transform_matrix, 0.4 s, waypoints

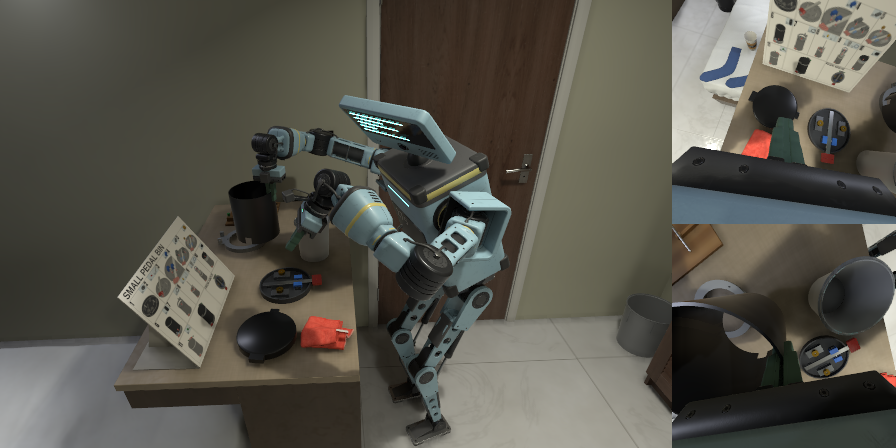R 540 -264 1139, 0 0 -100, -85 53 0, 2. L 545 195 1206, 56 -12 -82, -20 -98 0, 0. Base. Camera 646 1088 1773, -22 -84 -50, -96 27 -5
right matrix: -0.527 -0.850 -0.001 0.540 -0.850 0.527 0.000 -0.264 0.000 0.001 -1.000 1.139; gripper: 0.002
left matrix: 0.802 -0.201 0.562 0.545 -0.162 -0.980 -0.118 0.195 0.574 0.003 -0.819 1.206; gripper: 0.000
base: 0.000 0.000 0.000

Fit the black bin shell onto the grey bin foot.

right matrix: 0.093 -0.996 0.004 0.538 -0.996 -0.093 -0.004 -0.213 0.004 -0.003 -1.000 1.147; gripper: 0.000
left matrix: 0.805 -0.201 0.558 0.545 -0.162 -0.980 -0.119 0.194 0.571 0.006 -0.821 1.206; gripper: 0.001
